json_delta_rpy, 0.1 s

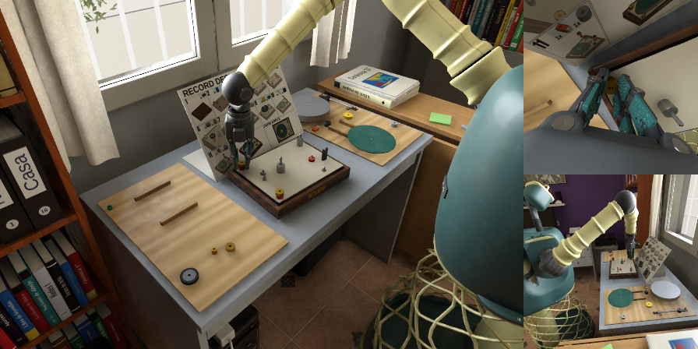R 746 -66 83, 0 1 -100, -94 -33 0, 20. Base. Camera 383 780 734, 26 -75 -61, -95 -33 -1

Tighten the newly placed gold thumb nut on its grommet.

{"arm": {"rotation": {"roll": -0.4, "pitch": 0.0, "yaw": -11.2}, "grip": 0.00}}
